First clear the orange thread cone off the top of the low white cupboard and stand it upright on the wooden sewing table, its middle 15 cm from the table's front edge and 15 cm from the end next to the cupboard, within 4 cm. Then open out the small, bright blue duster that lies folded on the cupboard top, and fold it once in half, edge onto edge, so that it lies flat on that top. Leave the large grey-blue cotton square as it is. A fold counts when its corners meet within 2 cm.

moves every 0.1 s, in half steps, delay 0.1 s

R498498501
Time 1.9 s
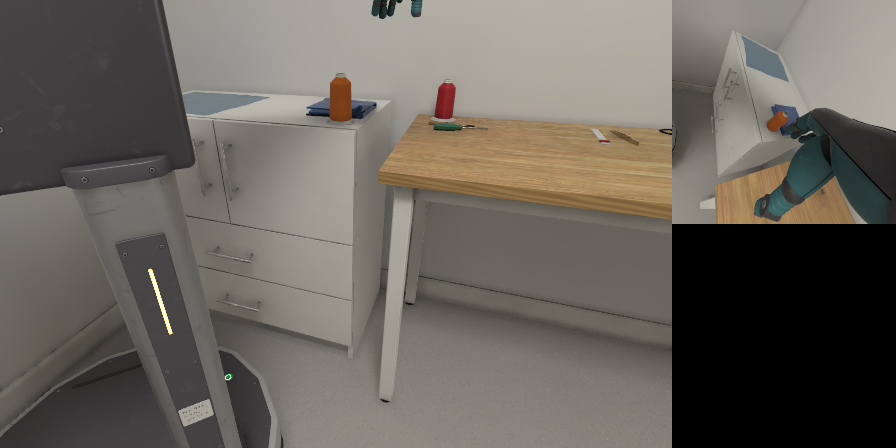C529 R523495428501600500458500591093t515490622i521603619m504605623r487605619l472601598e513446398

R495500510500504500500t500504500i500497501m500496500r500496500l500498501
R490502522500512500500t500505500i500496501m500495500r500495500l500497502
R483504537500520500500i500496501m500495500
R477506550500528500500t500504500m500496500r500497500
R475508558500532500500t500502500r500498500l500498501
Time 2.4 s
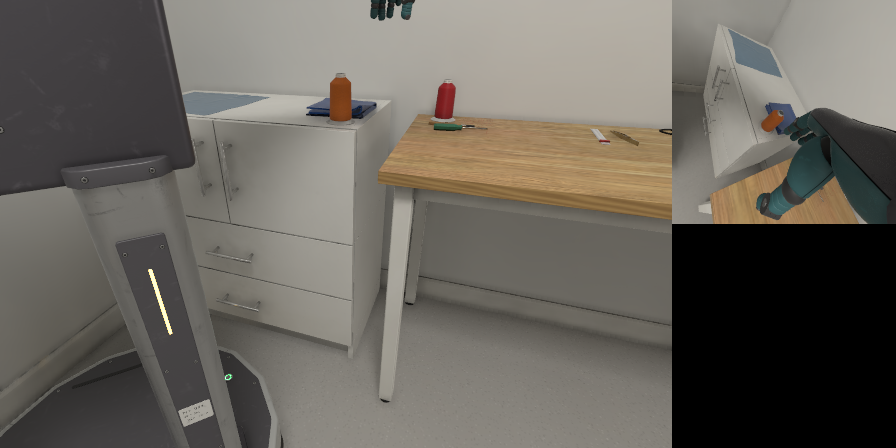C529 R521496434500600500468500595090t515495622i521599620m504600623r487600620l472599600e510447400

R475508562500534500500
R473508563500536500500i500499501
R473508563502536499500t500501500i500498501m500499500r500499500l500499501
R472508562502534499500i500499501m500499500r500500499l501500500
R472508562499534498500m500501500r500500499
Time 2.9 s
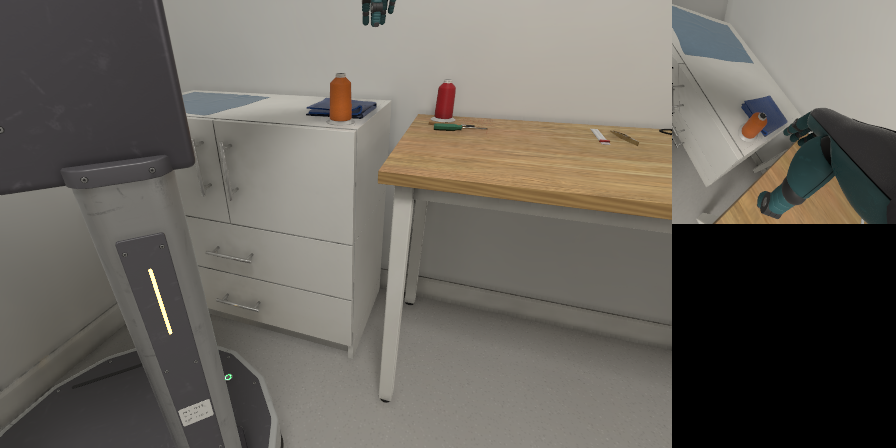C529 R514499452500600500503500600086t515497622i521598621m504598623r488598619l472597601e494450413

R473508563499536498500m500501500r500501500
R473508563502536499500
R473508563502534499500l499500500
R473508563502534499500
R473510563500536500500
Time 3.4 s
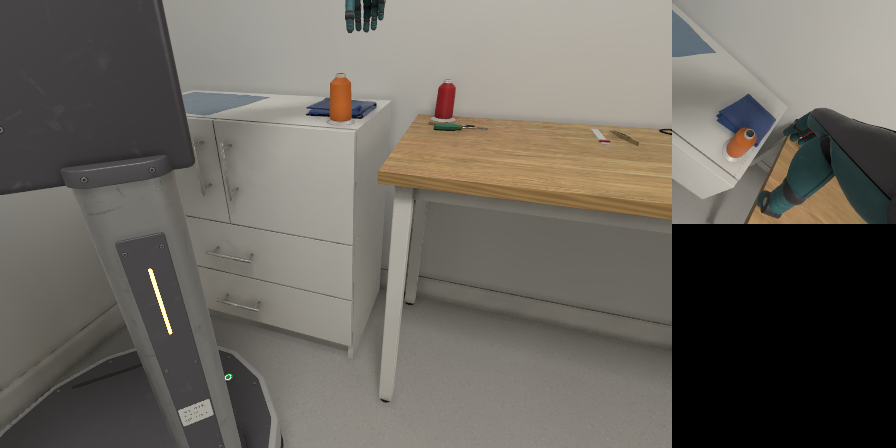C529 R507501468500600500534500594086t515497622i521598621m504599623r488599619l472597601e480452427

R475512562500536500500
R478526556499530498500
R481550545501524497500
R486556527502516499500
R493546511
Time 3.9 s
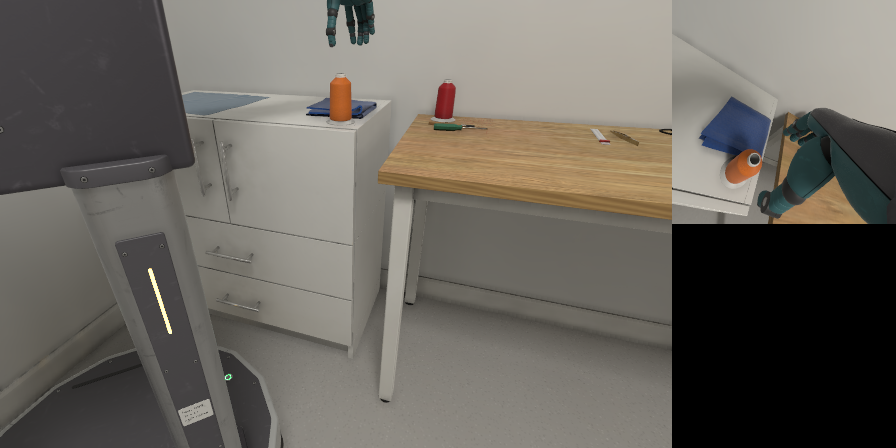C529 R502510481500600500557500582086t515497622i521598621m504599623r488599619l471597601e471460439

R498528504
R498512501
hold
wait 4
R497498502
hold
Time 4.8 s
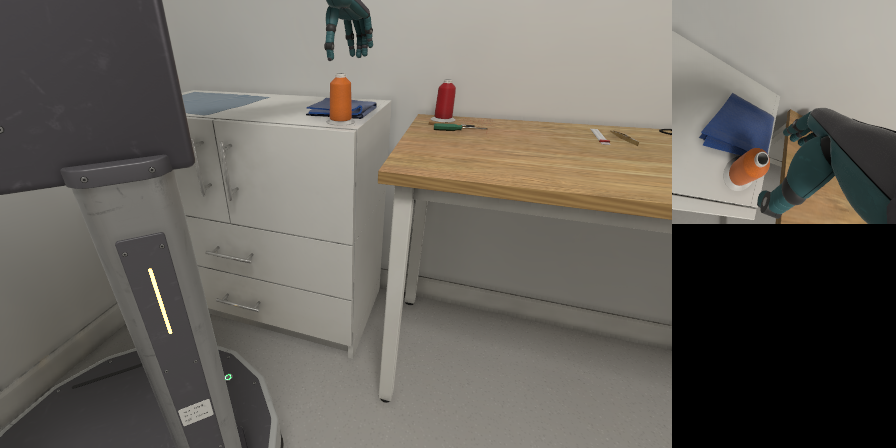C529 R502514481500600500557500582086t515497622i521598621m504599623r488599619l471597601e470463439

hold
R498502504
R495516515t500504500i500497501m500496500r500496500l501497501
R494532525t500505500i500495501m500495500r500495500l501496502
R496548524m500495500r500495500l500497501
R496558517t500504500i500498500m500499500r500497500l500498501
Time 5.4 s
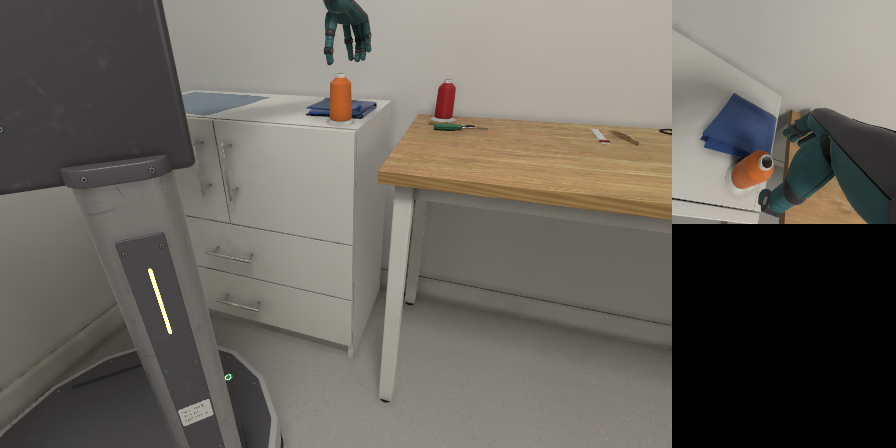C529 R501519485500600500557500582078t515501622i521594622m504595623r488595619l472594602e470468443

R495562508t500502500i500499500m500498500
R497560502t500501500
R498550501
R498538501
R498520501
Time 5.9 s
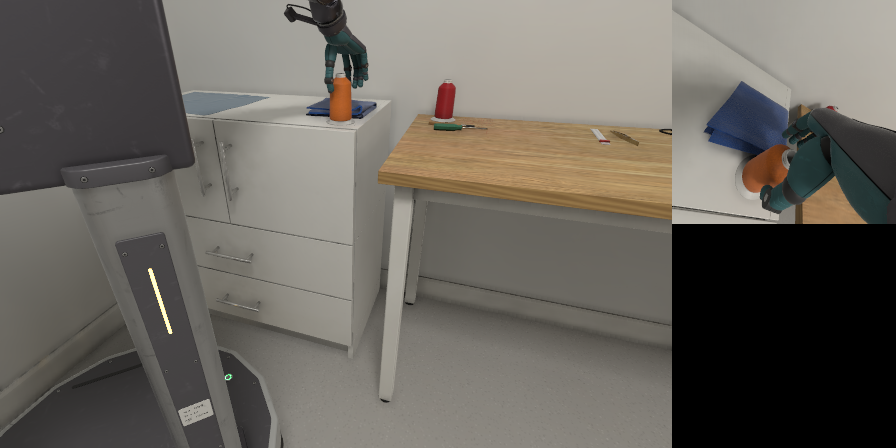C529 R501534486500600500557500582074t515503622i521592622m504592623r488593619l472592603e470480444

R498506501
hold
hold
Rt500502500i500489501m500497500r500497500l500497501
Rt500506500i500486501m500493500r500493500l500494502
Rt500509500i500484501m500490500r500490500l500492503
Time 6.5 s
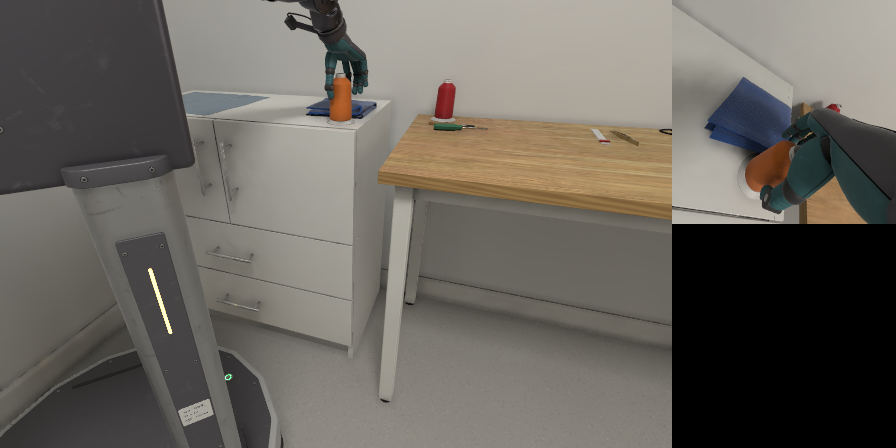C529 R501536486500600500557500582072t515504622i521590622m504592623r488592619l472592603e470481444

Rt500510500i500487500m500489500r500489500l500493502
Rt500501500i500495500m500489500r500489500l500493502
Rt500493500m500489500r500489500l500492502
Rt500500499i500497500m500501500l500492502
Rt500511499i500491499m500500499l501494501
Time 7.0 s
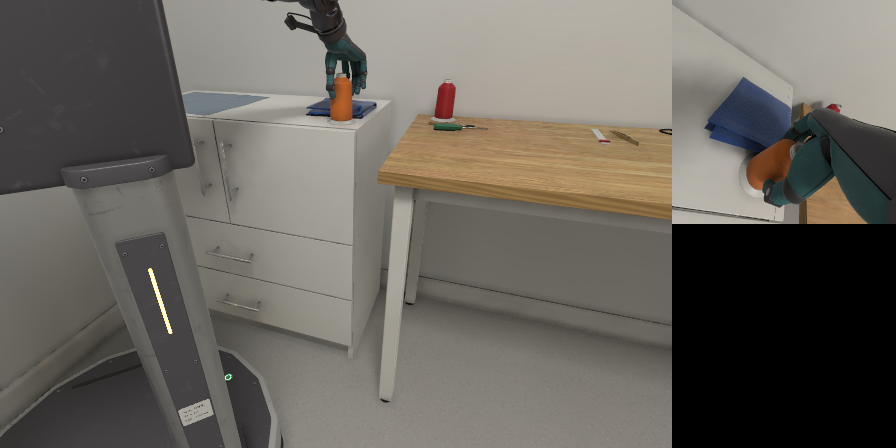C529 R501536486500600500557500582051t515509622i521575623m504576623r488576620l472580607e470481444

Rt501521498i499488499m500499499r500498500l501496500
R498500501i499488498r500497500l500497500
Rt501518497i499484497m500495499r500496500l500496500
Rt501518496i499482497m500494499r500495500l500495500
hold
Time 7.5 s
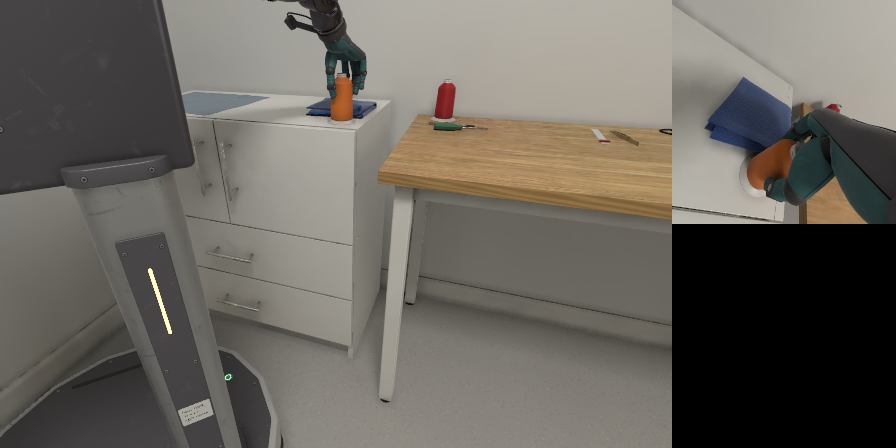C529 R501536486500600500557500582046t515513622i521574623m504576622r488569620l472571608e470481444

hold
R502478499
R510456494500502500500
R534450479500506500500
R560460461500508500500
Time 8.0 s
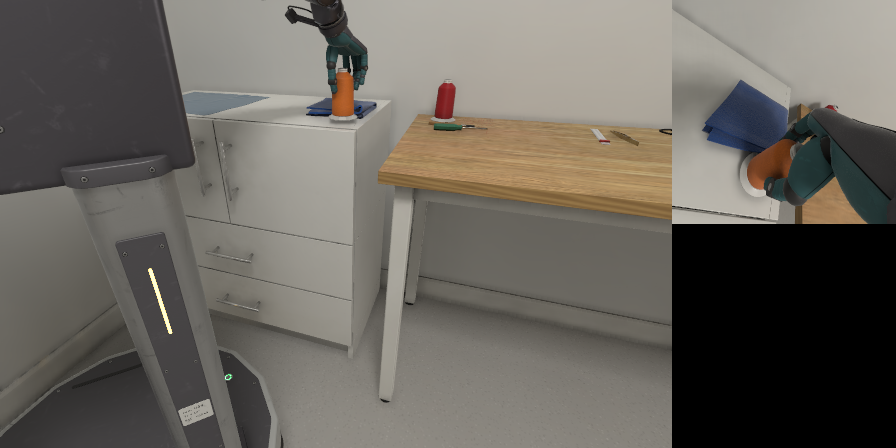C529 R503530485500600500558500581046t515513622i521574623m504575623r488567620l473568608e473475442

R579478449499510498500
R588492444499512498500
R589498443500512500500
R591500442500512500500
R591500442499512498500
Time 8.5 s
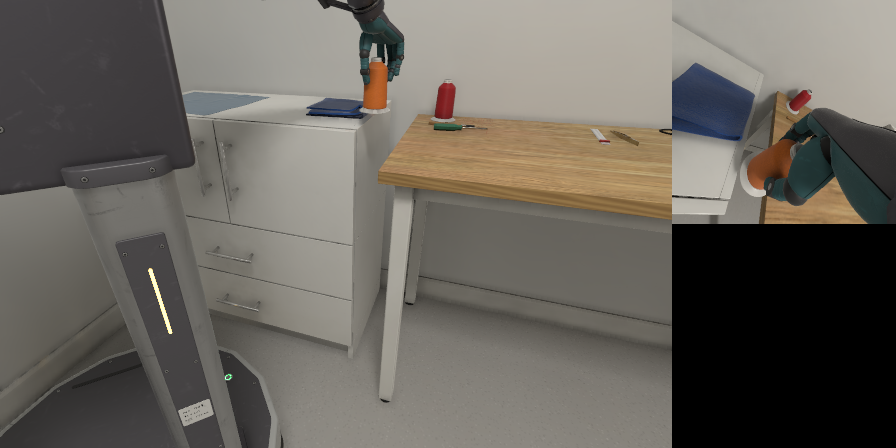C529 R523526472500600500565500576046t515514622i521574623m504575623r488567620l473568608e487473434

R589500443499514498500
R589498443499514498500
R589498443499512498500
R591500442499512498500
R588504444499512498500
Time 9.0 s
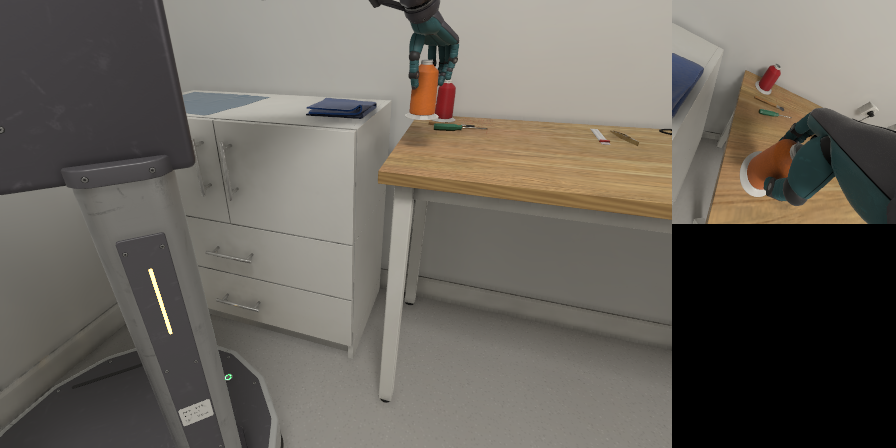C529 R548527456500600500573500568046t515514622i521574623m504575623r488567620l473568608e508473423

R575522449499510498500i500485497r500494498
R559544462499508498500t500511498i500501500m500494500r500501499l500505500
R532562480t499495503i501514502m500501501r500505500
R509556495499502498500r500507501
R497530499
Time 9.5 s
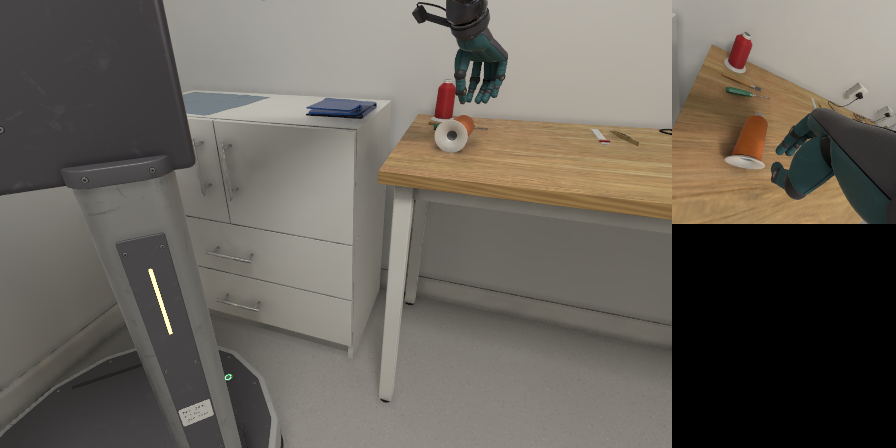C529 R566536444500600500579500562018t516532619i520562621m504568622r487568619l473572608e524481415

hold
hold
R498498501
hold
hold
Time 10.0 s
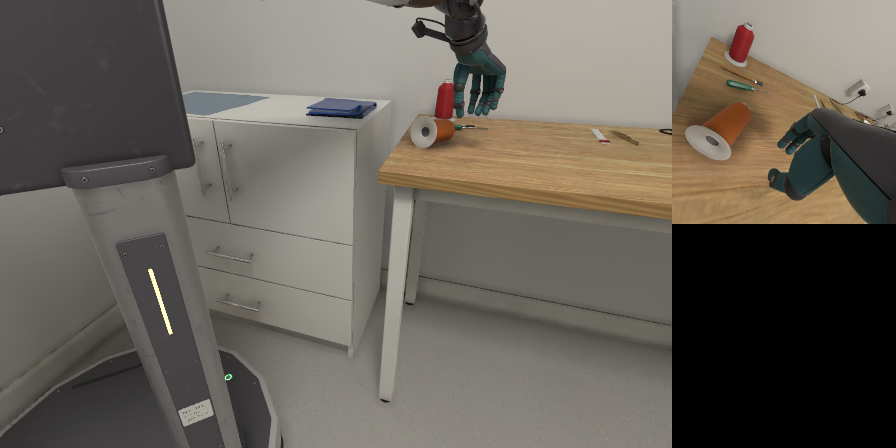C529 R567540444500600500579500562032t515524622i521571623m504571622r487572620l473573608e524485415

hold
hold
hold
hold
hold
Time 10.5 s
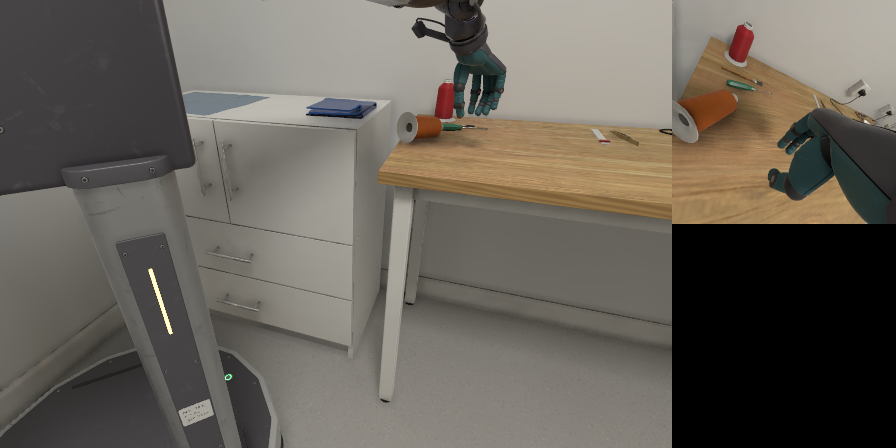C529 R567540444500600500579500562032t515524622i521571623m504571622r487572620l473573608e524485415

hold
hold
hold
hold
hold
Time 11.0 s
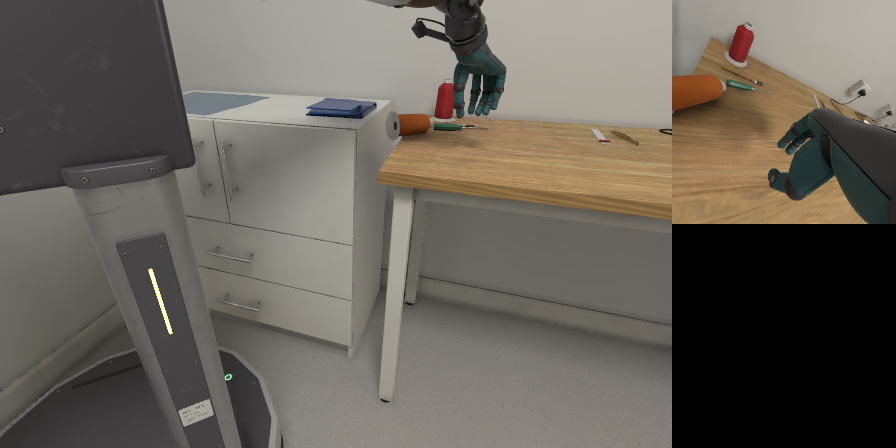C529 R566540444500600500579500562032t515524622i521571623m504571622r487572620l473573608e524485415

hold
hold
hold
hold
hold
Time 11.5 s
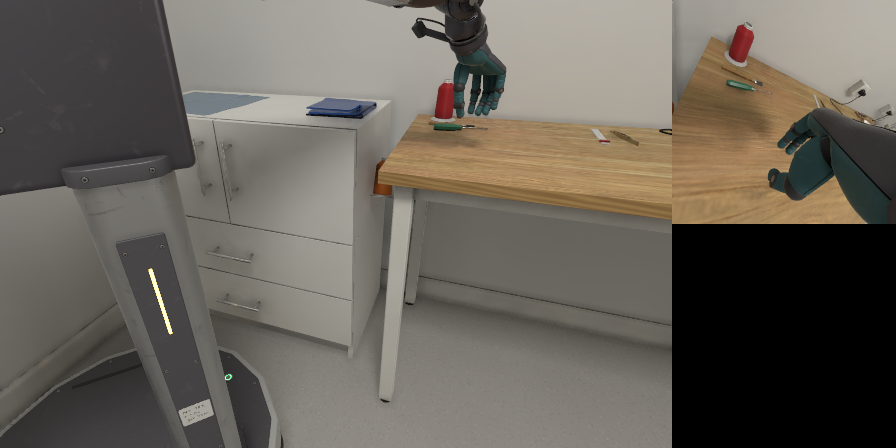C529 R567540444500600500579500562032t515524622i521571623m504571622r487572620l473573608e524485415

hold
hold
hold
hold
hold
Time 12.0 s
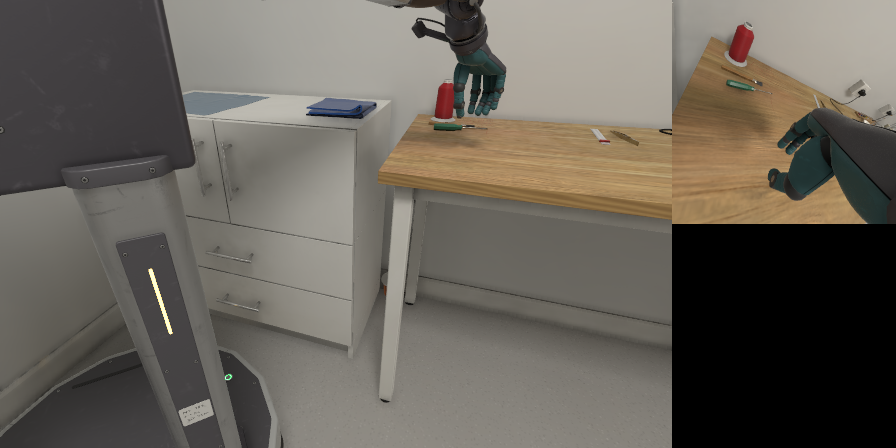C529 R567540444500600500579500562032t515524622i521571623m504571622r487572620l473573608e524485415

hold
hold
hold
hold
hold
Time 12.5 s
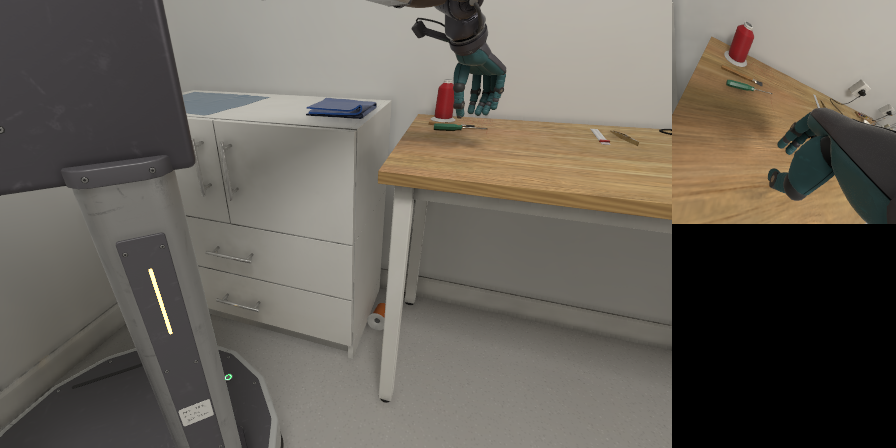C529 R566540444500600500579500562032t515524622i521571623m504571622r487572620l473573608e524485415

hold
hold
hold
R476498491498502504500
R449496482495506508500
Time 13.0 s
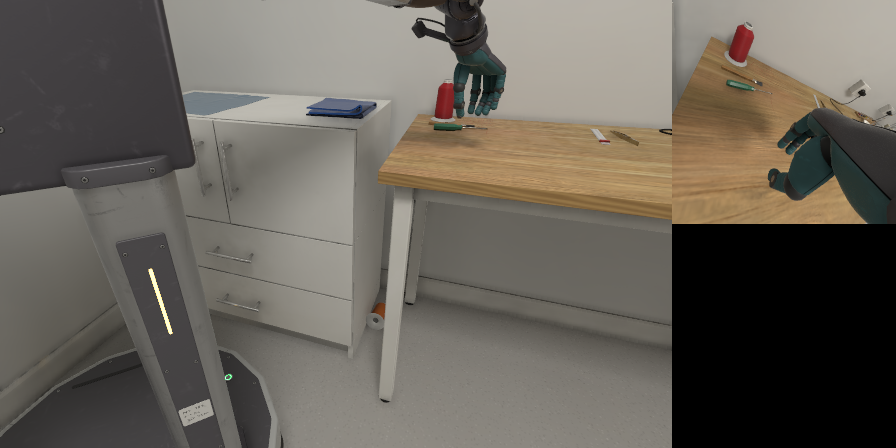C529 R566540444500600499579500561032t515524622i521571623m504571622r487572620l473573608e523484415

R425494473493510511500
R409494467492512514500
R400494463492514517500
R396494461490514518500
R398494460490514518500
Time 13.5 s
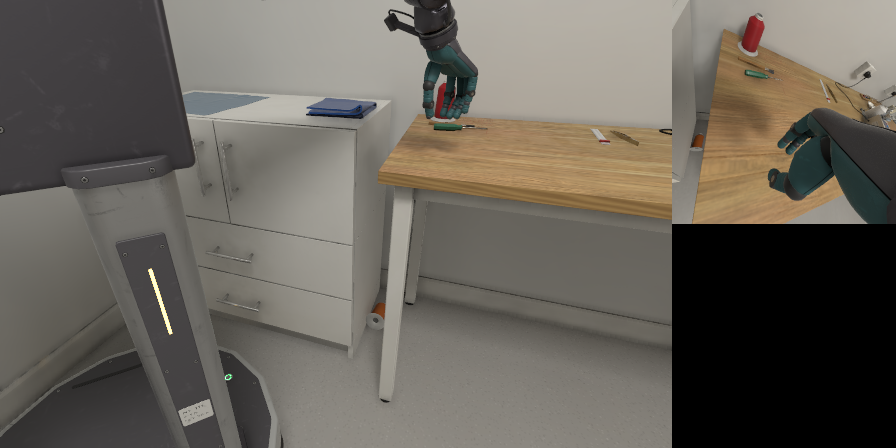C529 R544539435488599494584513552032t515524622i521571623m504571622r487572620l473573608e503480410

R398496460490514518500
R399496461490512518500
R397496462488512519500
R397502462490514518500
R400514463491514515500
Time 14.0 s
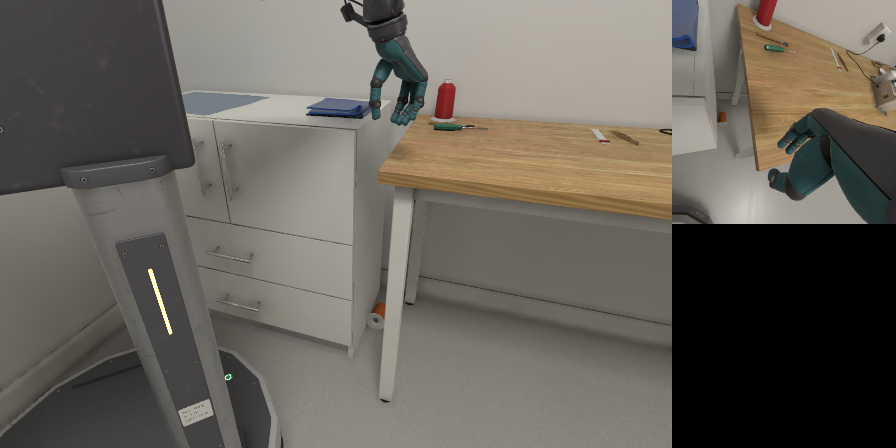C529 R516538424472595488586531540032t515524622i521571623m504571622r487572620l473573608e483477405

R412540467495514510500
R429568473497512502500
R455590483500510496500
R476602491503508489500
R486608497503506486500
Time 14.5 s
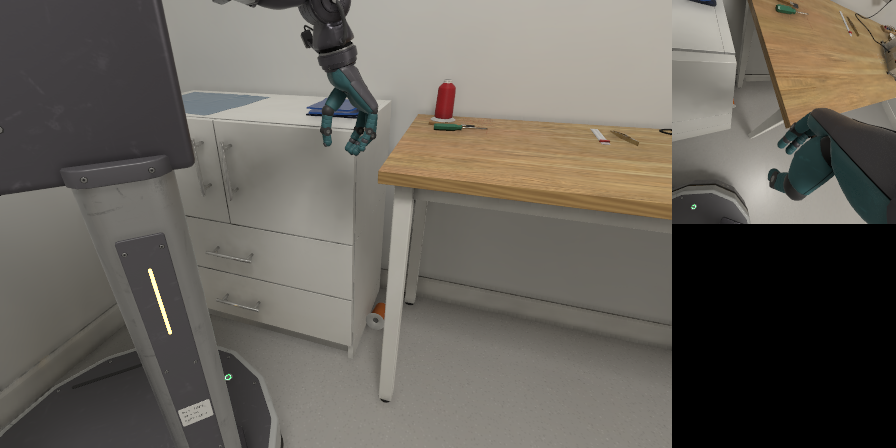C529 R498555417468594490590534529032t515524622i521571623m504571622r487572620l473573608e468492400

R490608499504506483500
R493604500504506483500
R493596500504504483500
R494574499503504486500
R496550500
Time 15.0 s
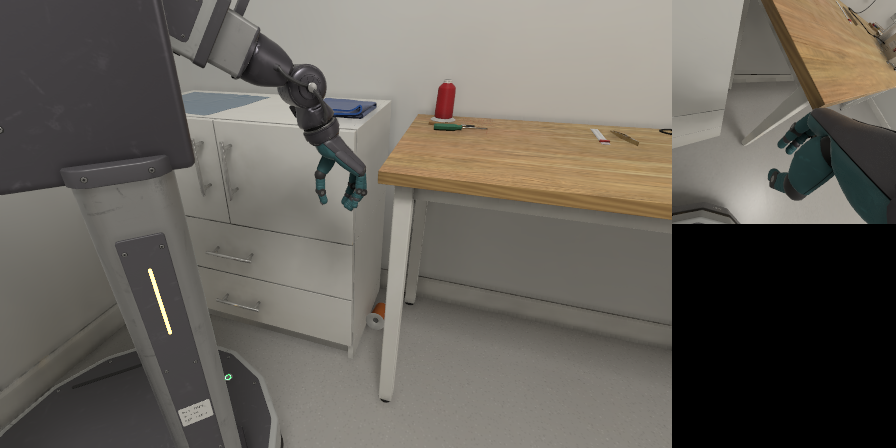C529 R496580416480598494594521526032t515524622i521571623m504571622r487572620l473573608e462512399

R496524500501502497500
R498506501501500497500
hold
hold
R504520495498496501500
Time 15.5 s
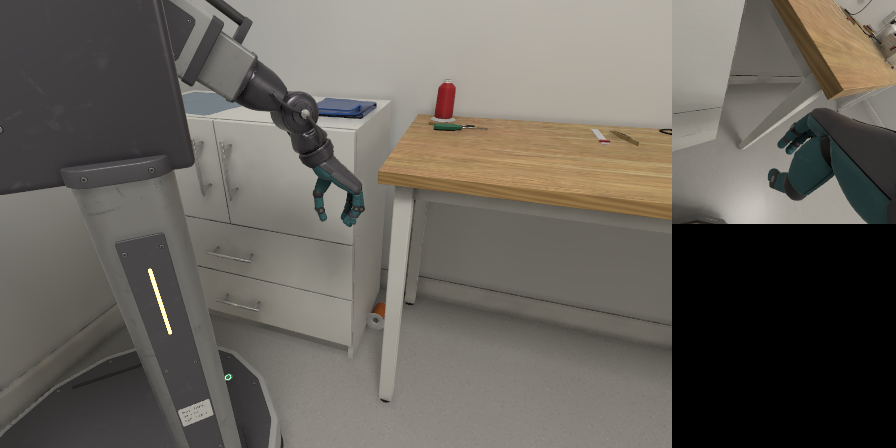C529 R496587416483599496595517526032t515524622i521571623m504571622r487572620l473573608e460518399

R512544488499492503500
R522566482499486503500
R529576475498482504500
R538576474499480506500
R547568473499478506500
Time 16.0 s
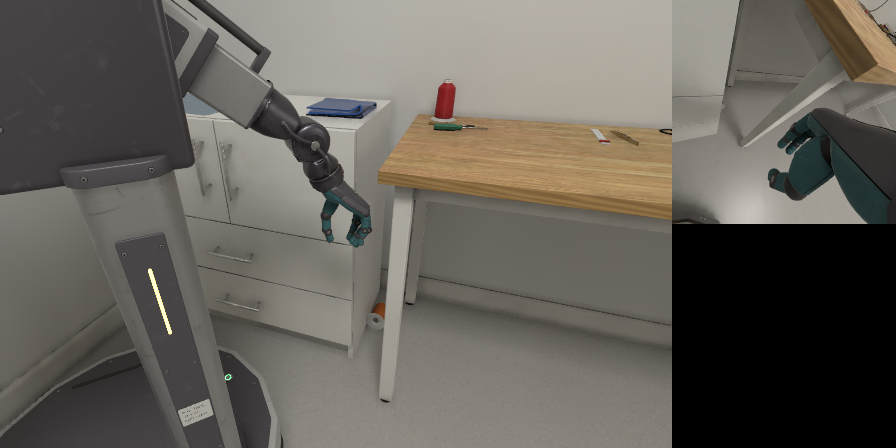C529 R501602411481598492591521536032t515524622i521571623m504571622r487572620l473573608e471533394

R554556474498478504500
R557544474498478504500
R548530480498482504500
R534520486497488502500
R517508494498494501500
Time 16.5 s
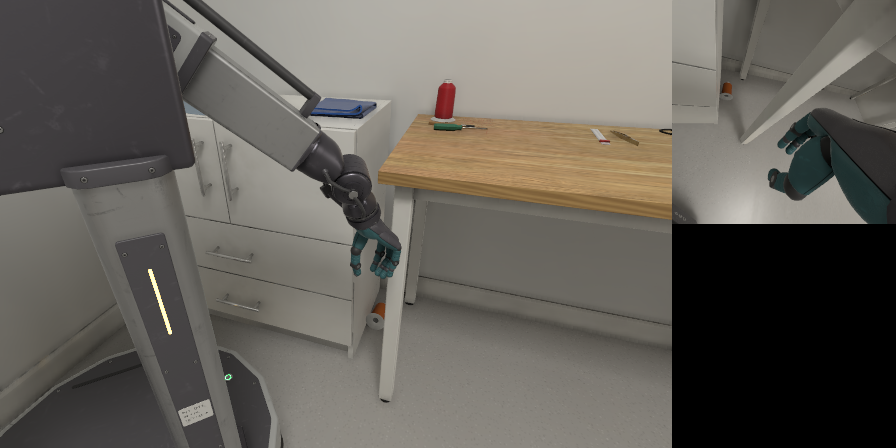C529 R515615405478597487582526551032t515524622i521571623m504571622r487572620l473573608e487544389

R506502499
hold
hold
hold
R498502501
R498508501e498510501
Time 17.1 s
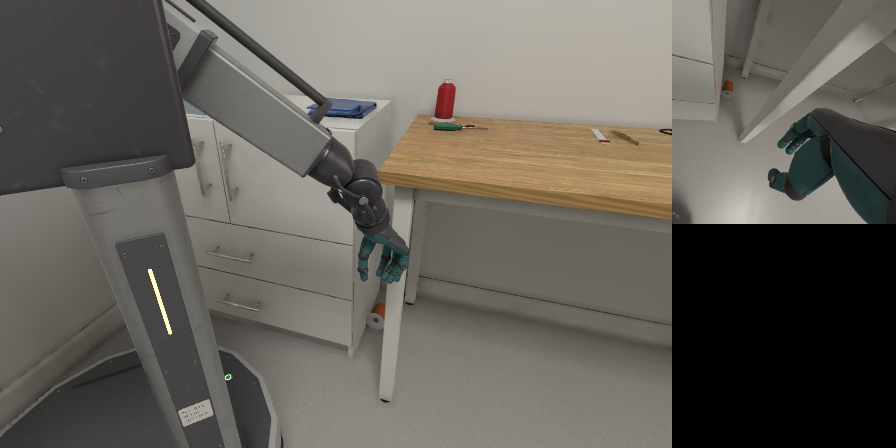C529 R517616404478597486581526553032t515524622i521571623m504571622r487572620l473573608e488545388

R498514501e499516498
R498520501e501522497
R500528500e500530500
R500534500e500536500
R498538501e500540500
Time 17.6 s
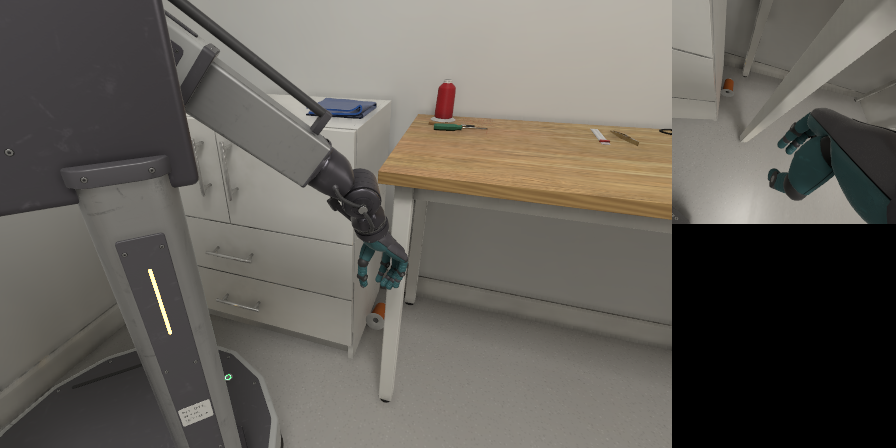C529 R516621404478597486581526553032t515524622i521571623m504571622r487572620l473573608e488549388

R498546501e500546500
R498546501e502546499
R500544500e502546499
R500546500e500548500
R498546501e500548500
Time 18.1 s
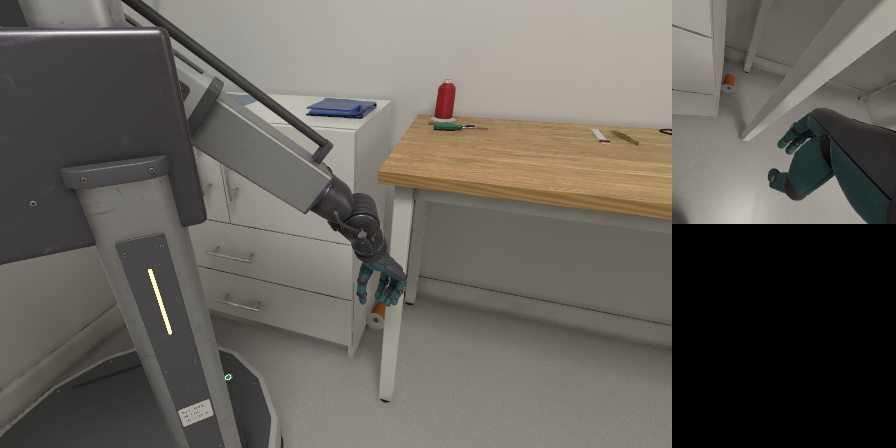C529 R516633404478597486581526553032t515524622i521571623m504571622r487572620l473573608e488561388

R498542501e500544500
R498544501e500544500
R500538500e502540499
R500538500e500540500
R500540500e500542500
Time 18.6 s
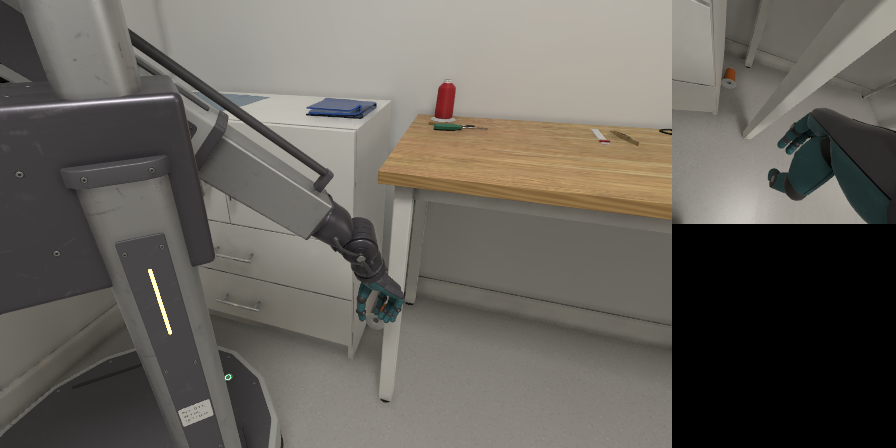C529 R516646404478597486581526553032t515524622i521571623m504571622r487572620l473573608e488575388

R498540501e500542500
R498542501e500542500
R498538501e502538499
R501536502e502538499
R501536502e501540497
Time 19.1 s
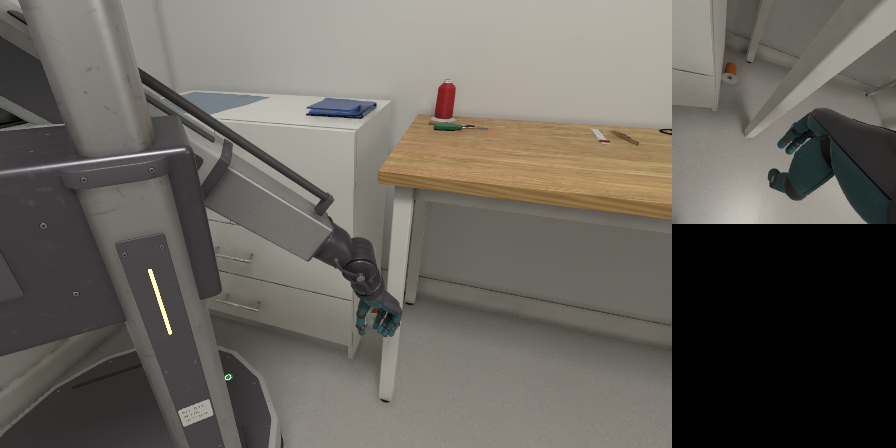C529 R516657404478597486581526553032t515524622i521571623m504571622r487572620l473573608e488586388

R500542500e501544497
R498544501e499546498
R498542501e499544498
R498540501e499542498
R500542500e501544497
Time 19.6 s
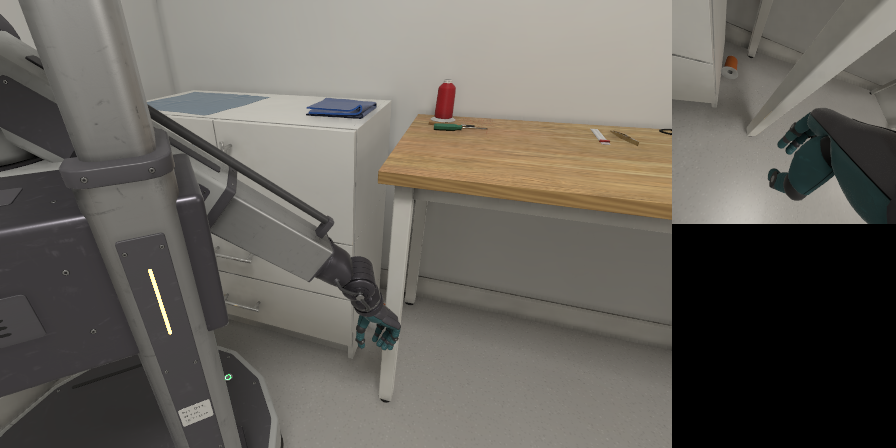C529 R516669404478597486581526553032t515524622i521571623m504571622r487572620l473573608e488598388

R500546500e501548497
R500546500e500548500
R498544501e500546500
R498544501e500546500
R500544500e500546500
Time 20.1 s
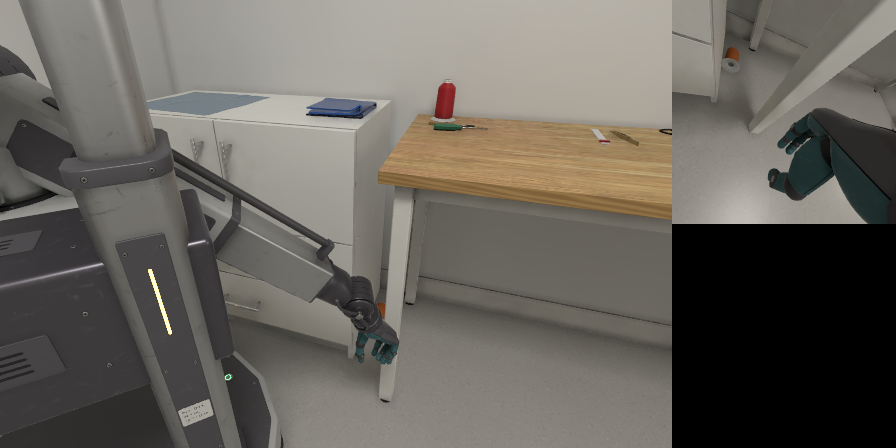C529 R516681404478597486581526553032t515524622i521571623m504571622r487572620l473573608e488610388

R500544500e502544499
R500536500e500538500
R500532500e500534500
R500534500e500536500
R498538501e500540500
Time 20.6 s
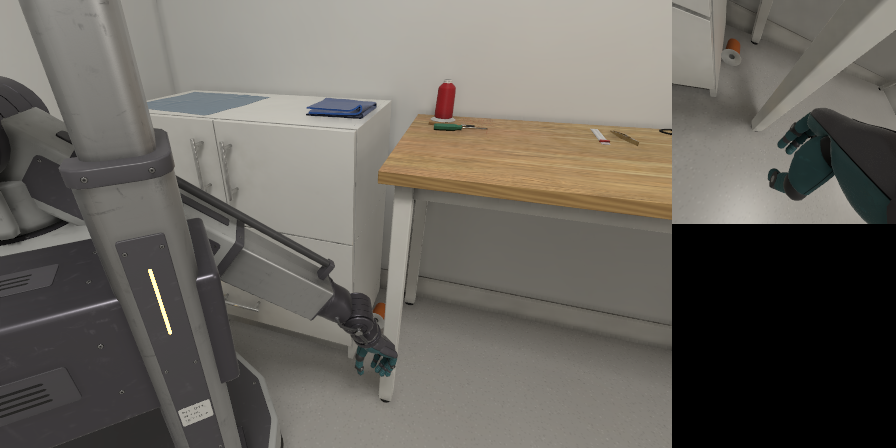C529 R516692404478597486581526553032t515524622i521571623m504571622r487572620l473573608e488621388

R498540501e500542500
R500544500e500546500
R500548500e502548499
R500542500e500544500
R500540500e500542500
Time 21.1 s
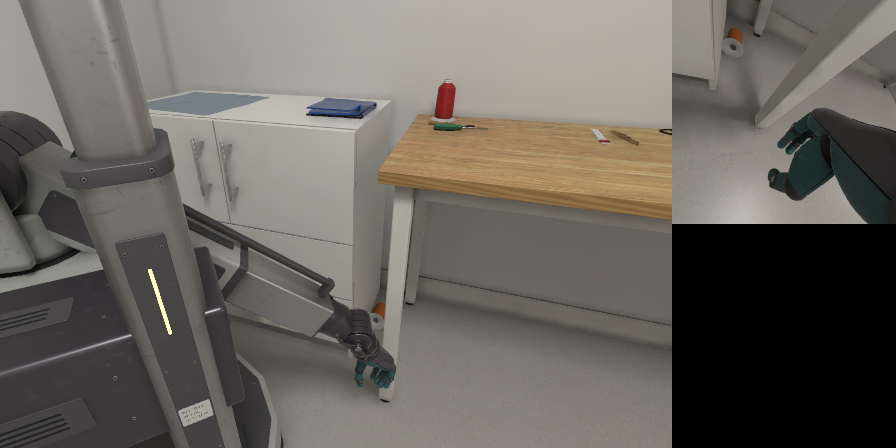C529 R516704404478597486581526553032t515524622i521571623m504571622r487572620l473573608e488633388

R500540500e500542500
R500538500e500540500
R498532501e500534500
R498526501e498528501
R500518500e500520500
